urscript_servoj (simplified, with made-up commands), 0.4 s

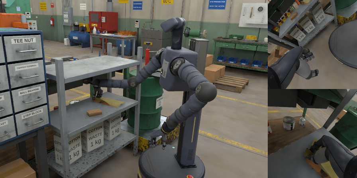R joints 40 13 5 49 -34 -83 104, 615 -490 645, 22 -11 -97, -33 -94 3, 8, tips 15 32 125, 21 54 126, 4 57 125, -13 54 122, -28 58 109. L joints 33 88 -104 128 -9 -16 52, 205 300 612, -6 8 -99, -64 76 10, 44, tips 15 -17 124, 21 -76 125, 4 -76 125, -12 -77 122, -28 -79 109. Torso joints 582. Camera 561 1457 1375, -15 -94 -31, -99 15 4
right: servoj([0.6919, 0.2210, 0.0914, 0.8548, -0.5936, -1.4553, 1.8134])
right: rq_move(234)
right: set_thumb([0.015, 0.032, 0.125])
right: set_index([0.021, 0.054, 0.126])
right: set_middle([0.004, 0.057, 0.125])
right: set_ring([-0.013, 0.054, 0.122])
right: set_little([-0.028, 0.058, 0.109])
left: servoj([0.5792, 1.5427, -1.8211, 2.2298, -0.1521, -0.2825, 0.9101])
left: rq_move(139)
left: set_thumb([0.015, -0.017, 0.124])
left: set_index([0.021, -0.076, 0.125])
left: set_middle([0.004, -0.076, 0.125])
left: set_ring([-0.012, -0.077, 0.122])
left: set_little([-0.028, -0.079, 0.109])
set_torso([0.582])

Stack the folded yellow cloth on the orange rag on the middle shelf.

right: servoj([0.7136, 0.2116, 0.0838, 0.8148, -0.6019, -1.4443, 1.8325])
right: rq_move(255)
right: set_thumb([0.015, 0.042, 0.124])
right: set_index([0.022, 0.047, 0.124])
right: set_middle([0.004, 0.048, 0.125])
right: set_ring([-0.013, 0.047, 0.122])
right: set_little([-0.028, 0.050, 0.109])
left: servoj([0.5798, 1.5424, -1.8210, 2.2295, -0.1487, -0.2824, 0.9074])
